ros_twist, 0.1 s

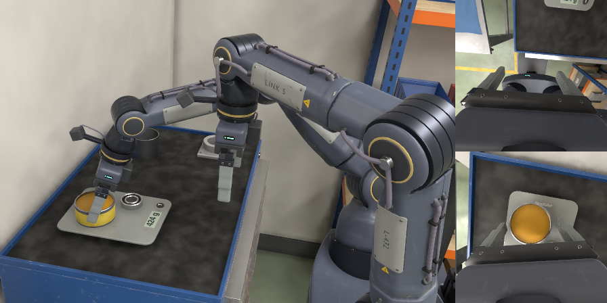R 671 -41 58, 33 9 -94, 26 -97 0, 106. L 367 52 235, 0 0 -100, 0 -100 0, 110. Camera 277 788 696, 12 -87 -48, -98 -17 7

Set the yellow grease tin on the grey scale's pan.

right_twist: {linear: {x: -0.088, y: -0.020, z: 0.174}, angular: {x: 0.00, y: 0.00, z: 0.00}}
right_gripper: {position: 0.110}
left_twist: {linear: {x: 0.000, y: 0.000, z: 0.000}, angular: {x: 0.00, y: 0.00, z: 0.00}}
left_gripper: {position: 0.110}
